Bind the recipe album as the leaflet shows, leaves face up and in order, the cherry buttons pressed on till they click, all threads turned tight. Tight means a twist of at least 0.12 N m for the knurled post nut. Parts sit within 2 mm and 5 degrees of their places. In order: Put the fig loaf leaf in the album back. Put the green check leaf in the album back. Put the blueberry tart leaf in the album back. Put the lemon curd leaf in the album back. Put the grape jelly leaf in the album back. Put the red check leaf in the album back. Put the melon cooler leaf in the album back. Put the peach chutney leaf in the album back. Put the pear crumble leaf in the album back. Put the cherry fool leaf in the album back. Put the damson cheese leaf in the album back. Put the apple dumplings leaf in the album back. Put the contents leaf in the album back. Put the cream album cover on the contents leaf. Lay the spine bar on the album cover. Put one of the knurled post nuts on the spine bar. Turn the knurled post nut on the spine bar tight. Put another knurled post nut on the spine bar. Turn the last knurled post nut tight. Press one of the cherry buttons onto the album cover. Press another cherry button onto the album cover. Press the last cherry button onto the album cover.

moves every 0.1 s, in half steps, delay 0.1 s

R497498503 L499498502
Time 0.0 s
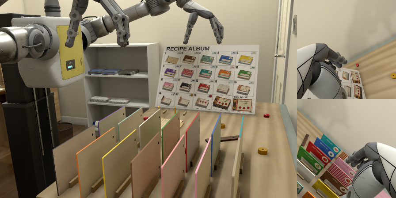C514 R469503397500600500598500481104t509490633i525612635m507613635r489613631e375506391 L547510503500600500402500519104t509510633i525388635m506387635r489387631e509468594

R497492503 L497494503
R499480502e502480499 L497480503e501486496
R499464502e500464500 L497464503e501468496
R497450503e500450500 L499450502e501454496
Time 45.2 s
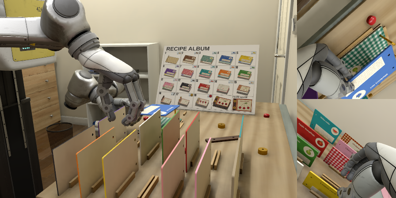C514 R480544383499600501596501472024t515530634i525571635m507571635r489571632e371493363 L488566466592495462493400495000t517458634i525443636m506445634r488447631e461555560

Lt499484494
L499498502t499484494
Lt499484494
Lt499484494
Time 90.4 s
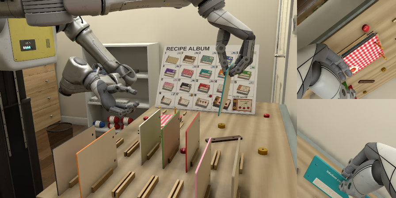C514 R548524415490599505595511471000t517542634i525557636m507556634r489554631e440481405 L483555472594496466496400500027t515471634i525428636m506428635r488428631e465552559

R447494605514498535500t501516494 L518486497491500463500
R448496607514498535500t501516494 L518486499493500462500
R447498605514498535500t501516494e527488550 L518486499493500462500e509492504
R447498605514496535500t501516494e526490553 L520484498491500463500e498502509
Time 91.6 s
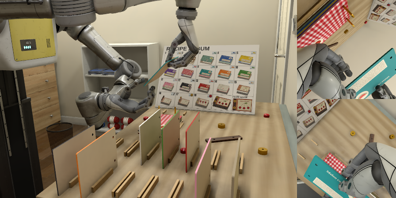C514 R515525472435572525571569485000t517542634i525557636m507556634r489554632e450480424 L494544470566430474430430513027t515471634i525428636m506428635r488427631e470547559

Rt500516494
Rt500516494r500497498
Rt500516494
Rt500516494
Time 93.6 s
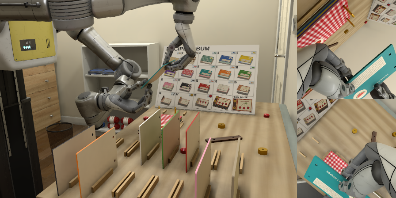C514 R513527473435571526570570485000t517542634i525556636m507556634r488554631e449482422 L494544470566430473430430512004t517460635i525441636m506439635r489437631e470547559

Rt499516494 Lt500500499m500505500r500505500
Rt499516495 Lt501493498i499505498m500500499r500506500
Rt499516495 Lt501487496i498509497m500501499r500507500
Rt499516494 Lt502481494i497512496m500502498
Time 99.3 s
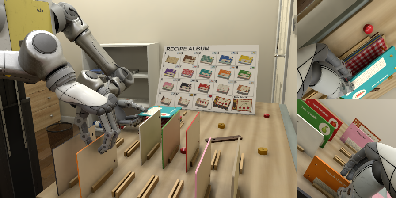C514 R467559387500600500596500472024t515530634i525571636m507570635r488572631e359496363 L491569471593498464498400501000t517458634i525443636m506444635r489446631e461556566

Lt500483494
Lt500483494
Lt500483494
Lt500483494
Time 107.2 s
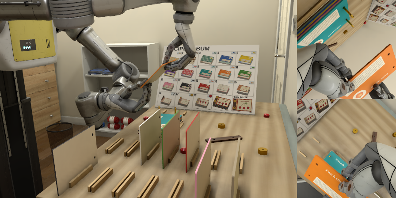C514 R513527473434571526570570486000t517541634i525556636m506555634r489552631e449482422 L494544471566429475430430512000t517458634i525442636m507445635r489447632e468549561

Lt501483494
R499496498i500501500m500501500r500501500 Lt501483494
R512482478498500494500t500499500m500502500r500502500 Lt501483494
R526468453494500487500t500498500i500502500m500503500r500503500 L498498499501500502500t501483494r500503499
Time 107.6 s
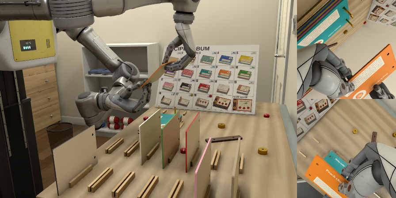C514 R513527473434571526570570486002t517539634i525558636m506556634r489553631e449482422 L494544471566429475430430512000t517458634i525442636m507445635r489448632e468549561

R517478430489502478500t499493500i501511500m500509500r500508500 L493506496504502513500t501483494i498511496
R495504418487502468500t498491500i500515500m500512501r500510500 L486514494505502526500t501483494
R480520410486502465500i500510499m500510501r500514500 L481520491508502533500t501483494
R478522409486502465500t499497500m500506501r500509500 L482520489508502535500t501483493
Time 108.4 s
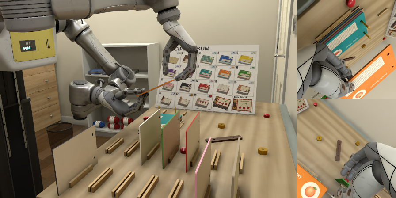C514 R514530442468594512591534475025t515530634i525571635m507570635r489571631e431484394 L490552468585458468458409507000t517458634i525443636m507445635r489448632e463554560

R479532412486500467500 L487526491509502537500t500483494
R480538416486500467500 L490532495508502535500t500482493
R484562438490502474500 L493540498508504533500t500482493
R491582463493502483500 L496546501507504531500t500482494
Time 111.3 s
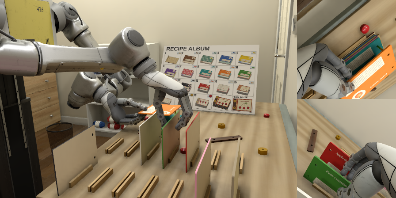C514 R511559418500600500596500472024t515530634i525571635m507571635r489572631e409505380 L491567471594497466494400493000t517458634i525443636m506445636r488448631e459557564

L499504502t499483494
L499504502492500502500t499482494
L499502504479500508500t499482494
L500498506476500509500t499482493
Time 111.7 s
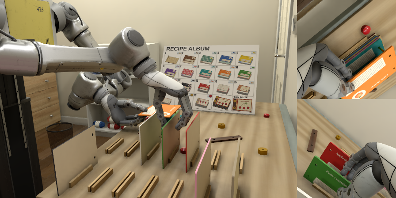C514 R511559418500600500596500472024t515530634i525571635m507571635r489572631e409505380 L491568471594497466495400495000t517459634i525444636m506445636r488447632e458558564

L500498506485500506500t499482493
L499498504494500502500t499482493i498508497r501506497
Lt499482493i498507497
Lt499481493
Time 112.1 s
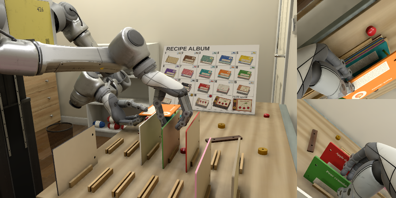C514 R511559418500600500596500472024t515530634i525571635m507571635r489572631e409505380 L491568472594497467499400506000t517459634i525445635m506445636r488445632e457559568

L498494501t499481493r500505498
L498484501t499481493
L496478495499502502500t499481493
L494482485t499481493
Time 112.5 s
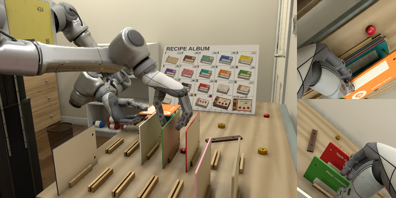C514 R511559418500600500596500472024t515530634i525571635m507571635r489572631e409505380 L491567472594497467499400506000t517459634i525445635m506445636r489446632e457558567

L489488476497502503500t499482493
L487490470497504505500t499482493
L489492476497504505500t499482493
L495496489t499482493i498510496
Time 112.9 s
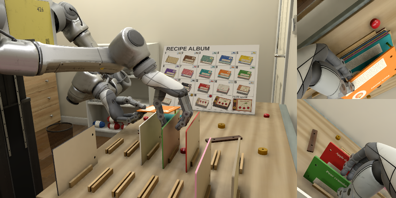C514 R511559418500600500596500472024t515530634i525571635m507571635r489572631e409505380 L489565467594499465502400507000t517458634i525443636m506445636r489447632e458558563

L498498499t499482493
Lt499482493
Lt498482493
L499500502505500496500t498482493
L499506502520498490500t498482493
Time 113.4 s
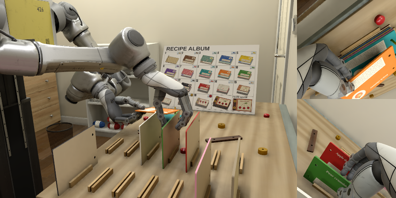C514 R511559418500600500596500472024t515530634i525571635m507571635r489572631e409505380 L489564465593500464503400508000t517458634i525443636m506445636r489447631e458558562

L501508510525496486500t498482493
L508506529t498483493
L511504538t498483493
L509502533500500500500t498483493
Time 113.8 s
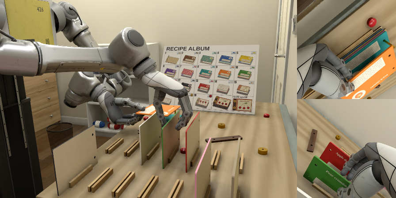C514 R511559418500600500596500472024t515530634i525571635m507571635r489572631e409505380 L489566467594498466496400495000t517458634i525443636m506445636r489447631e459557560

L505500517t498482494
Lt498482494
L498500501t498482494
L498504501t498482493
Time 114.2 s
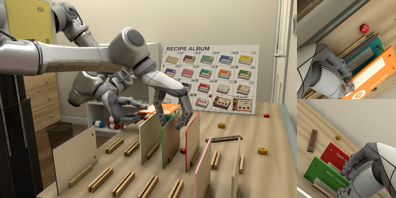C514 R511559418500600500596500472024t515530634i525571635m507571635r489572631e409505380 L491566472594498465496400495000t517458634i525443636m506445636r489447631e459557564

L499504502t498482493
L499504502t498482493
L499504502t498483493
L499506502t498483493
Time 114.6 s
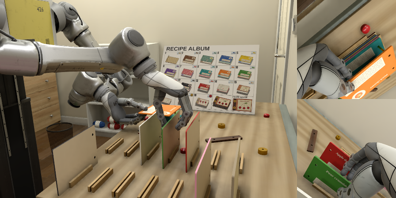C514 R511559418500600500596500472024t515530634i525571635m507571635r489572631e409505380 L491567471594498465496400495000t517458634i525443636m506445636r489447631e459557564

L499504502492500502500t498483493
L499500504479500508500t498482493
L500498506476500509500t498482493
L500498506485500504500t497483493
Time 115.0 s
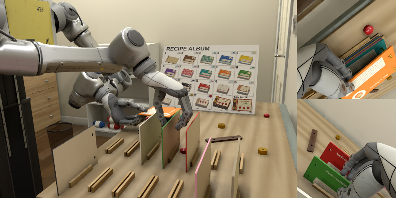C514 R511559418500600500596500472024t515530634i525571635m507571635r489572631e409505380 L491568471594498466498400498000t517458634i525443636m506445636r489447631e458558566

L499498502494500502500t497483493
Lt497482493
Lt497482494
Lt497483494
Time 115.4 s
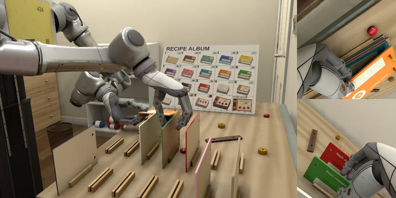C514 R511559418500600500596500471024t515530634i525571635m507571635r489572631e409505380 L491568472594499466502400508000t517458634i525443636m506445636r489447631e457558569

Rt500501500m500499500r500498500 Lt498486495i498508497r500502499
Rt501504500i500496500m500495500r500495500 Lt499495498i499503499m500501499r500501500
Rr500495500 L499498502502500499500t500500499i500499500m500499500r500499500
Rt501504500i500496500m500495500r500495500 L499500502506500513500t500501500
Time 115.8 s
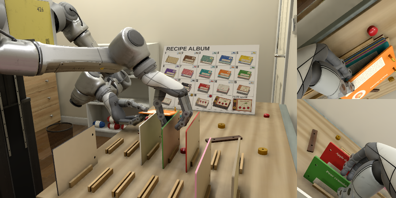C514 R511559418500600500596500472022t515532634i525570635m507569635r489570631e409505380 L491568472594499466502400508000t517459634i525443636m506445636r489447632e457558569

Rt500503500i500496500m500495500r500495500 L496500501512500528500i500499500m500499500r500499500
Rt500503500i500496500m500495500r500495500 L494500500514500535500t500501500i500499500m500499500r500499500
Rt500503500i499496500m500495500r500495500 L494502500515500537500t500502500i500497500m500497500r500497500
Rt500503500i499496500m500495500r500495500 L492502500513500538500t499504500i500494500m500494500r500494500
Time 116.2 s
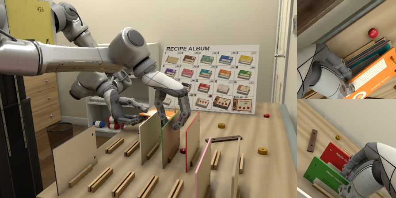C514 R511559418500600500596500472011t516536634i525565635m506562635r489563631e409505380 L490569472593515466517401501003t517461634i525441636m506443636r489446632e458558566

Rt500503500i500496500m500495500r500495500 L492500500512500536500i500495500m500493500r500491499
Rt501503500i500496500m500496500r500495500 L490498501509498524500t500501500r500492500
Rt501503500i500496500m500497500 L490498501505498511500t500499500m500498500r500496500
Rt500499500i500495500m500499499 L488498501
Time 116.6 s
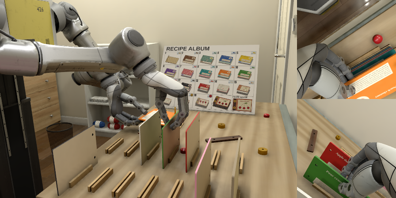C514 R511559418500600500596500472003t517539634i525560635m507557636r489557632e409505380 L489571472587539469539408493012t516464634i525436636m506436636r489436631e459557561

Rt500502500i500499500m500498499r500498500 L488498501
Rt501509497i499497498m500497498r500497500 L488498501
Rt502516494i498495497m500496498 L488500501
Rt502517494i499493497m499495498r500497498 L488500501
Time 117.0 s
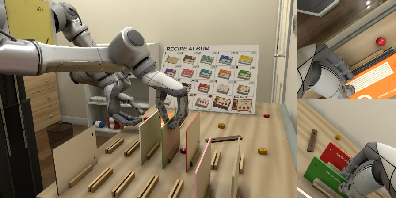C514 R511559418500600500596500472001t517539634i525557635m507556635r489554632e409505380 L487571471586540469540409492012t516463634i525436636m506436636r489435631e458558560

Rt501516494i499493497m499494497r500496498 L488498501
Rt501515494 L490498501
Rt501515494 L494498502
Rt501515495m500495498
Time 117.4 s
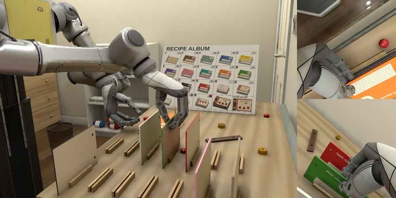C514 R511559418500600500596500472000t517541634i525557635m506555635r489554632e409505380 L484571471586540469540409492011t516463634i525436636m506436636r489436631e457558559

Rt501515495
Rt501515495 L499496502499500498500t500501500i500499500m500499500r500499500
Rt501516495i499494498 L495480504496500487500t499504500i500496500m500496500r500495500
R499492502t501516495 L489462505494500473500t499508500i500493500m500492500r500492500
R499456504t501515494 L486452508494500464500
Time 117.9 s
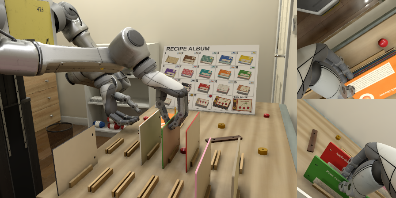C514 R511559418500600500596500472000t517541634i525557635m507555635r489553632e409505380 L484568471588535469534406494016t516466634i525433636m506433636r489432631e457558559

R500412506t501515494 L486452508493500462500i500496500
R500382508t501515494e514434492 L492456507491500463500
R500380515501500502500t501515495e520428496 L497460505491500463500
R504388530503500510500t500515495 L505470503493498462500
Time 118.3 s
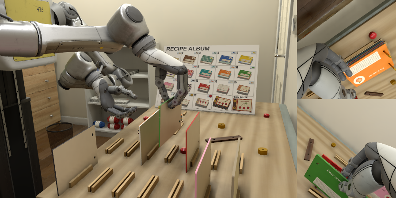C514 R511542419501600500596499472000t517542634i525557635m507555635r489552631e410497378 L482558472594509468509400498027t515471634i525428636m506428636r489427632e460556559

R509398547507500517500t500515495 L513478501493498462500
R514426569512498526500t500515494 L516484499493500462500
R516458585514498533500t500515494m500495497 L519486501493500462500
R518482591515498537500t500515494 L519486501493500462500
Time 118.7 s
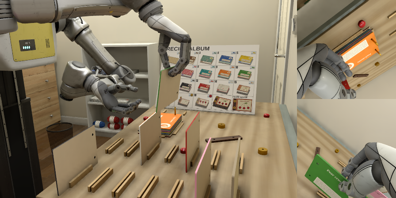C514 R512525427491599505595510472000t517542634i525557635m507555635r489552631e419484382 L484553472594486468486401502027t515471634i525428636m506428636r489427632e464553560

R518490591515498537500t500515495 L520486498491500463500
R515494589515498537500t500515495 L520486498493500462500
R515494589515498537500t500515495 L520486498493500462500
R515494589515498537500t500515495 L520486498493500462500e507492504
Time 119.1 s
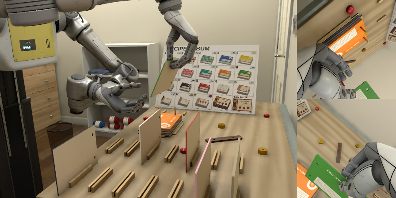C514 R515523448461591516588542477000t517542634i525557635m507555635r489552631e435480397 L489549471585457471457410508027t515471634i525428636m506428636r489427632e467550560

R515496589514498535500t500515495 L520486498493500462500e498502507
R509502587514498533500t500515495 L520484496493502462500e501500504
R499510582513498532500t500515494 L518486497494502464500
R484520559508500521500t500515494 L512490499495500476500
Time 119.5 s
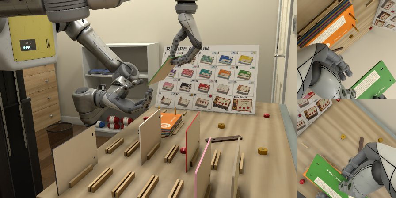C514 R517522466439575524574565484000t517542634i525557635m507555635r489552631e447478417 L493545471571435473435425512027t515471634i525428636m506428636r489427632e468550561

R472530533t500515494
R472522512501500502500t500515495
R484508503t500515495
Rt500515495
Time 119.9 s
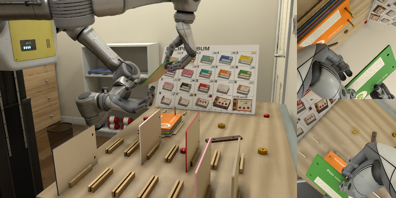C514 R513527473434570526569571486000t517542634i525557635m507555635r489552631e449481422 L494544471566429474430430513027t515471634i525428636m506428636r489427632e469549560

Rt500515494 L501498502
Rt500515494
Rt500515494
R495498497t500515495
